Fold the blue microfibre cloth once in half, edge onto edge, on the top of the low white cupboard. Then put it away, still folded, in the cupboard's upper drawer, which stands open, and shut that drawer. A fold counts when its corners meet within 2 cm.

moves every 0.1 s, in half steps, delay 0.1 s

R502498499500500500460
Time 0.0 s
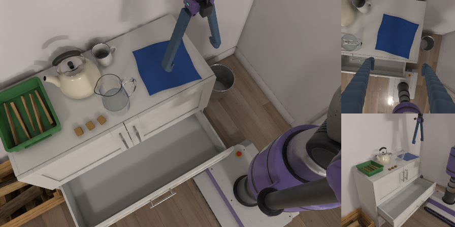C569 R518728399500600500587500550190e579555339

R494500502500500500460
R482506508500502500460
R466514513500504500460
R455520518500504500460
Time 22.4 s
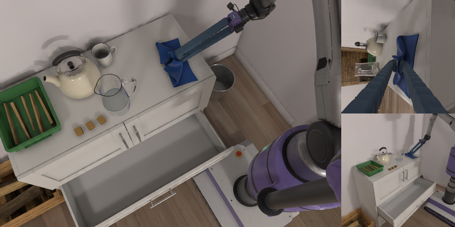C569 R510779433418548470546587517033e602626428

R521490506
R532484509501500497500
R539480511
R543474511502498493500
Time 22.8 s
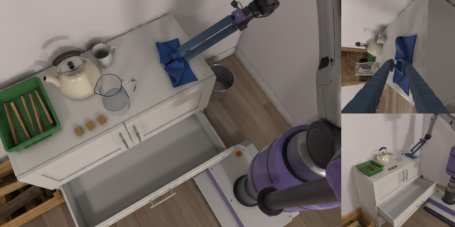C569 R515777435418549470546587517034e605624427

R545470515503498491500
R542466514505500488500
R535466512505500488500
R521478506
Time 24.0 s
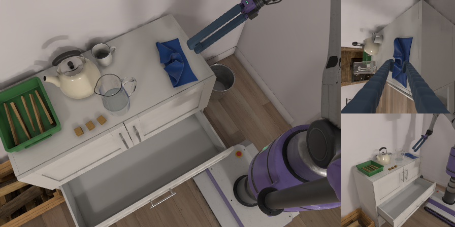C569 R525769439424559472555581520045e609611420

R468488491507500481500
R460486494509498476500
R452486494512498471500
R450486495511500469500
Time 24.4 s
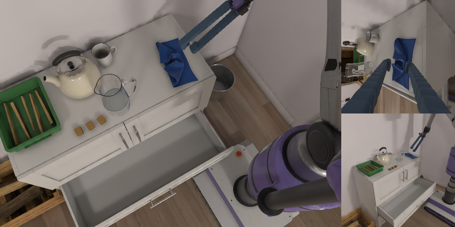C569 R515768438436573476568568526060e595597409

R451488492511502469500
R452492494513500469500
R450492495513500469500
R446494494513500469500
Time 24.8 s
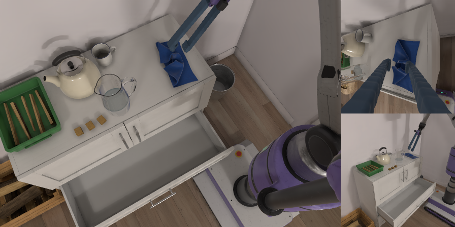C569 R506766437452586482581551530060e582589398

R447498492511500469500
R448500493512500471500
R448502495514502470500
R450504495514502470500
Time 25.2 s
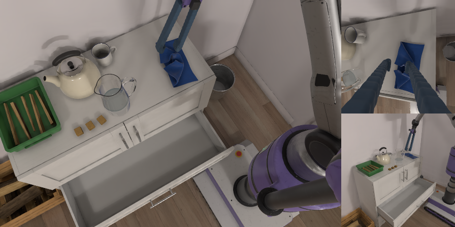C569 R493767436476597490591526534060e561587384

R451506497512500471500
R458508501511500476500
R467510502509500481500
R477506499508500485500
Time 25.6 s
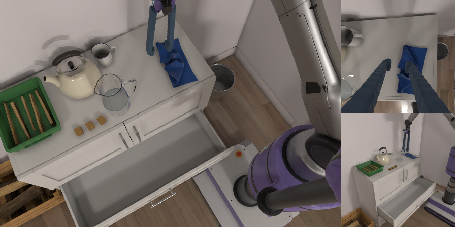C569 R483769436495600497594505535060e545593379

R483502499505502490500
hold
R499498498502500499500
hold
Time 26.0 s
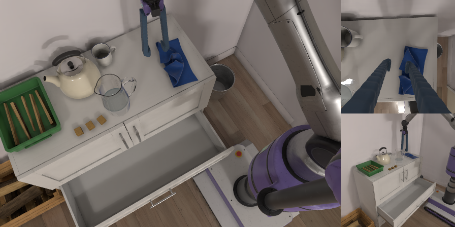C569 R481770436500600500594500534060e540596377

hold
R503496497501496502462
R506496498500492500500
R505496496500486500500
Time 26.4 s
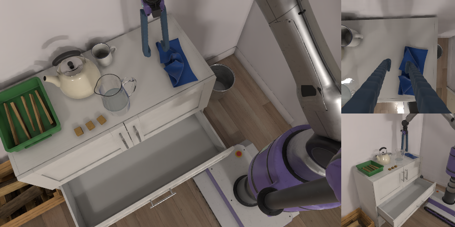C569 R481770436500600500593500536054e540595377

R505500494500482500500
R508498491500478500500
R510496491500474500500
R510498491500472500500
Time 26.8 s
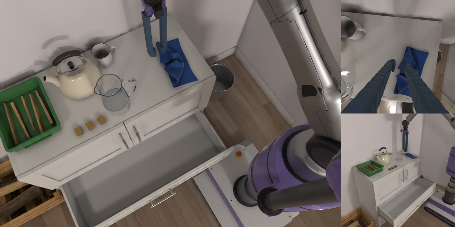C569 R482770435500600500587500550022e541595377

R508500493500470500500
R510500493500470500500
R512498492500470500500
R512500492500470500500
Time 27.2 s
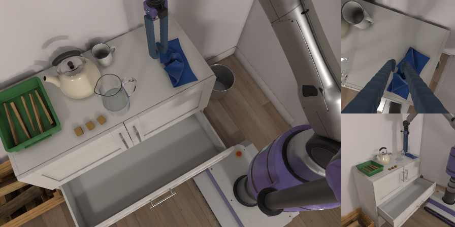C569 R485771433500600500572500570022e542593376

R508500493500470500500
R510500491500470500500
R512498490500470500500
R510498491500470500500
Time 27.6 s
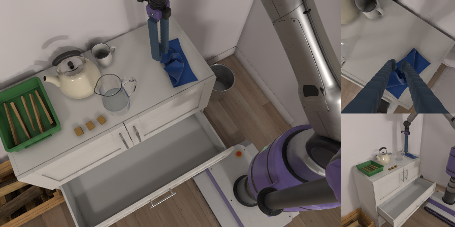C569 R487772432500600500554500584022e543592375

R508500491500470500500
R510502491500470500500
R510500491500470500500
R510500491500470500500
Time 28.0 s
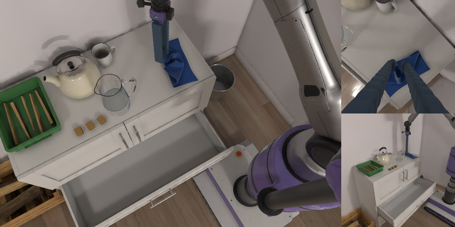C569 R488773430500600500536500593022e543591375

R510502493500470500500
R510500493500470500500
R510498491500470500500
R510498491500470500500
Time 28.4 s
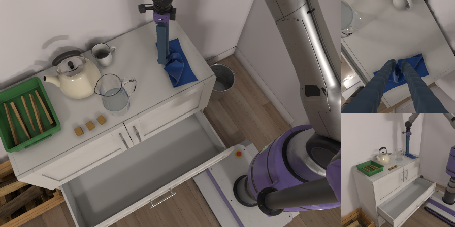C569 R490774428499600500511500599022e544590375

R510500491500470500500
R508500491500470500500
R508500491500470500500
R508498493502470499500
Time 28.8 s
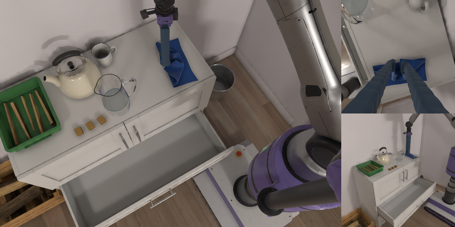C569 R492775427499600500488500599022e545590374

R507498496502472499500
R506498494500476500500
R506500494499482498500
R506498494499486498500
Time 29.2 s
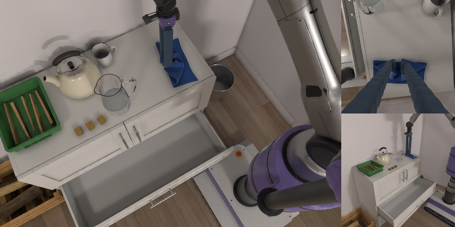C569 R493775426500600500471500596022e545589374

R505496494500490500500
R503496497
R502496499500498500500
hold
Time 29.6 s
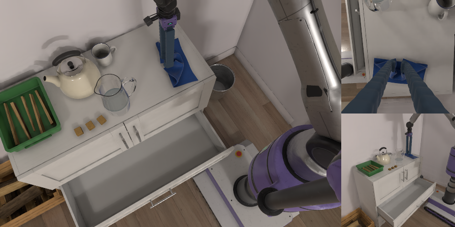C569 R494776425500600500465500594022e545589374

R501496497
hold
R499502498
R500508500
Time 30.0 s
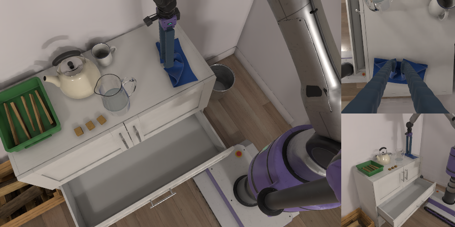C569 R494776425500600500465500594022e544589374

R500516500
R500518500
R499520498
R497518499
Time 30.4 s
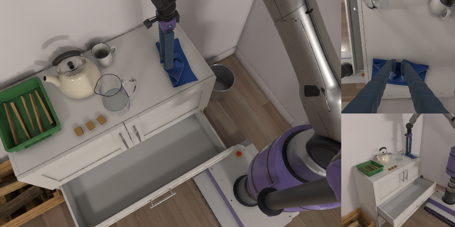C569 R493781425500600500465500594022e543592376

R499514498
R499510498
R501504497
hold
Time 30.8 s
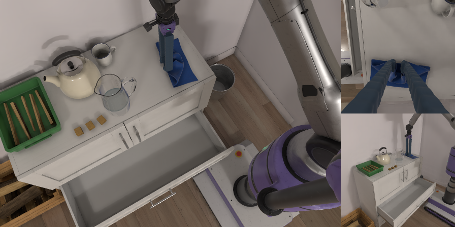C569 R493784425500600500465500594022e541594377

hold
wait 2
R507494502500500500514
R512494505
R511494503
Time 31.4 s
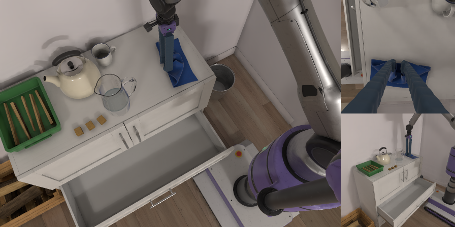C569 R494784426500600500465500594031e542594377

hold
hold
R500496500
hold
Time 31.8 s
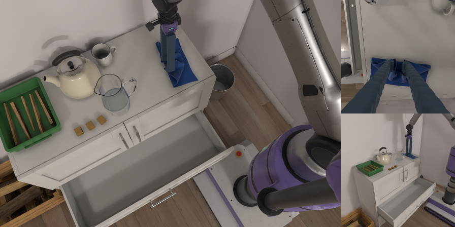C569 R495784426500600500465500594036e543594377

hold
hold
R511496501500500500516
R518498505
R516498505
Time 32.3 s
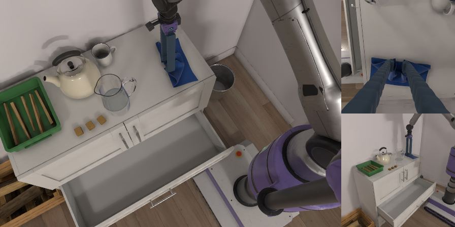C569 R496784426500600500465500594036e543594377

hold
hold
hold
hold
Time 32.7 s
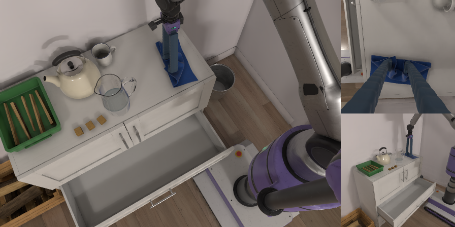C569 R497784427500600500465500594052e544594378

hold
R511496501500500500516
R520498504
R518498503
hold
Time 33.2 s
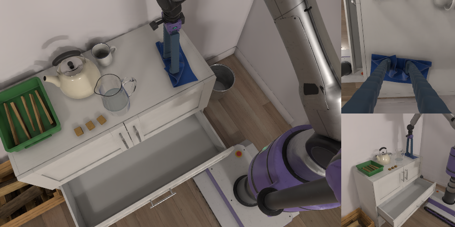C569 R500784428500600500465500594068e545593379

hold
hold
hold
hold
R500502500
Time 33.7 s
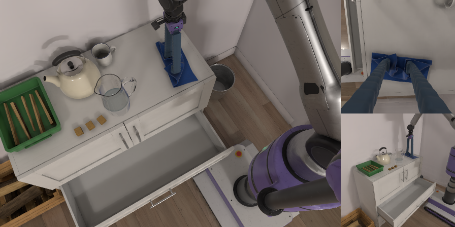C569 R500785428500600500465500594068e545593379

R501508502
R503506501
hold
hold
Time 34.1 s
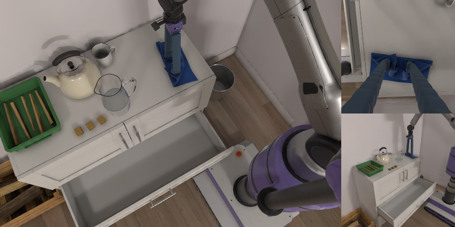C569 R500786428500600500465501594068e545594380

hold
R511498503500500500516
R520496504
R516496503
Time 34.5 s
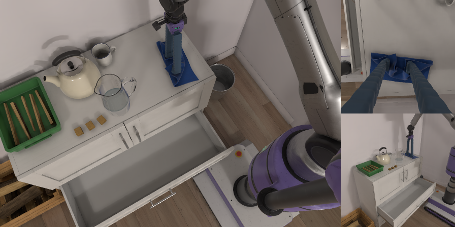C569 R503786429500600500465500594084e546594380

hold
hold
hold
hold
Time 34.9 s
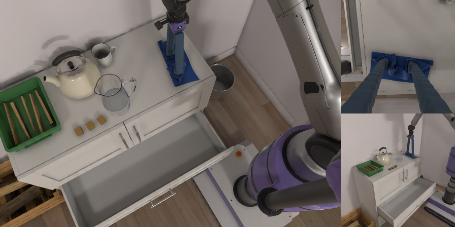C569 R503786429500600500465500594084e546594381

hold
R511496503500500500516
R521498508
R518498505
hold
